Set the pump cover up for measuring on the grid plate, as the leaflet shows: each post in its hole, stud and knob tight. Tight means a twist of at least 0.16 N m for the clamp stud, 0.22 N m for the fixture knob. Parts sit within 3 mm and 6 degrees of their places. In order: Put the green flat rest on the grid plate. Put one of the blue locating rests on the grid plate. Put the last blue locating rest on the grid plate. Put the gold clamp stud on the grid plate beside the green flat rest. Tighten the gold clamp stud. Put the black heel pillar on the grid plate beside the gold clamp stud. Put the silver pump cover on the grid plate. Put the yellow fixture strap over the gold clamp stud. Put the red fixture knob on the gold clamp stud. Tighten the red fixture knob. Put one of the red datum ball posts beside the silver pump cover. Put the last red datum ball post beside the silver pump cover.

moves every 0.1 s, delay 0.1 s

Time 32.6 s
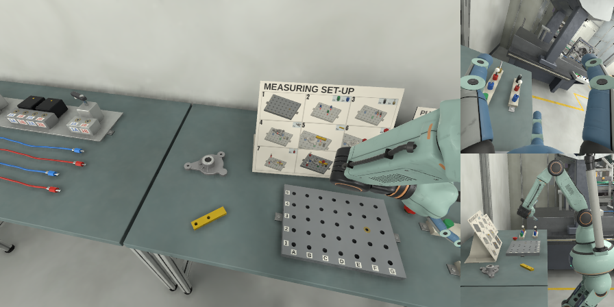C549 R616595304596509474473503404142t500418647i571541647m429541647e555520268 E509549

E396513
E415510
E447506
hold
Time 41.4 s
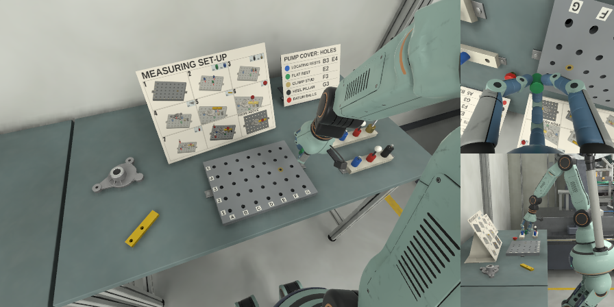C552 R552632353501595530400503496016t500483646i514507646m486508646e547510275 E482552

R465503476480493501500
R470504478483494500500
R475506481487496500500
R480508485492497500500
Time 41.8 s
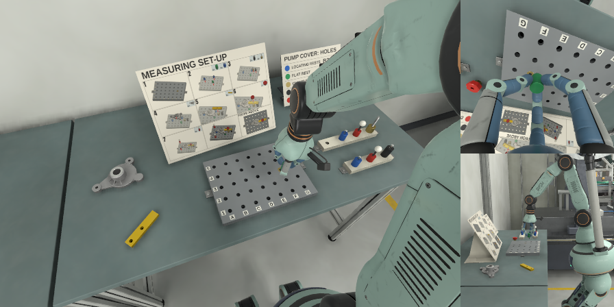C552 R538634341500600506401501486016t500483646i514507646m486508646e544511275 E482552

R487512491496498500500
R495513496
R499509499
hold
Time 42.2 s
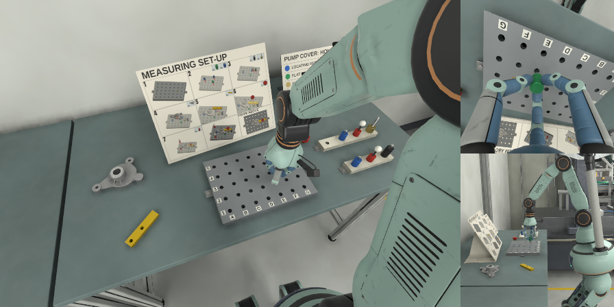C552 R533639337500600501401500484016t500483646i514507646m486508646e542512278 E482552

hold
hold
R500501501
R501503501
R501504500
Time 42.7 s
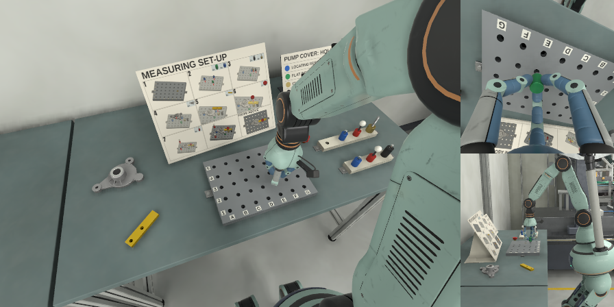C552 R533639337500600500401500484016t500483646i514507646m486508646e542512279 E482552

R500505500
R500505500
R500505500i485492492m515490491
R500505500
